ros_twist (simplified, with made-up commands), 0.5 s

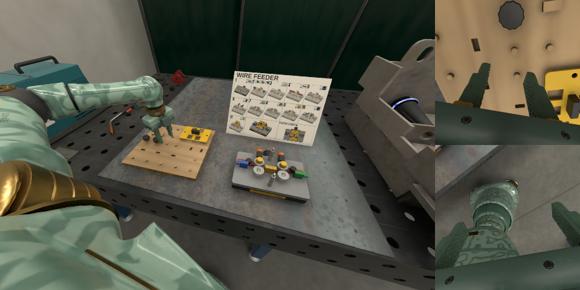R 334 -195 333, 0 0 -100, 0 -100 0, 110. L 408 507 83, 0 -1 -100, 100 1 0, 45. Base. Head 35 44. Camera 145 47 497, 59 41 -70, 57 -82 0

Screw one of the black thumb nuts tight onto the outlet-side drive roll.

right_twist: {linear: {x: 0.000, y: 0.000, z: 0.000}, angular: {x: 0.00, y: 0.00, z: 0.00}}
right_gripper: {position: 0.110}
left_twist: {linear: {x: -0.057, y: 0.198, z: -0.024}, angular: {x: 0.00, y: -0.01, z: 0.62}}
left_gripper: {position: 0.045}
cmd_vel: {linear: {x: 0.000, y: 0.000}, angular: {z: 0.000}}
head: {pan: 0.00, tilt: 0.00}
